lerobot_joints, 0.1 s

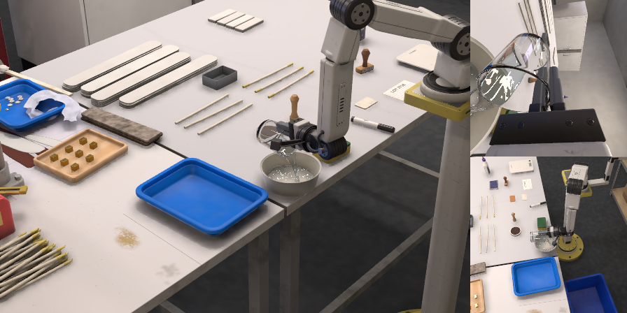R joints 23 62 118 -103 81 89, 379 -311 154, -17 -97 -16, -3 -15 99, 3. Camera 1726 822 1160, -61 -59 -53, -68 73 -2
{"j1.pos": 22.9, "j2.pos": 61.6, "j3.pos": 117.5, "j4.pos": -102.9, "j5.pos": 80.9, "j6.pos": 89.1, "grip.pos": 4}

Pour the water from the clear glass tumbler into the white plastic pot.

{"j1.pos": 20.9, "j2.pos": 65.7, "j3.pos": 115.2, "j4.pos": -101.1, "j5.pos": 88.8, "j6.pos": 90.7, "grip.pos": 0}
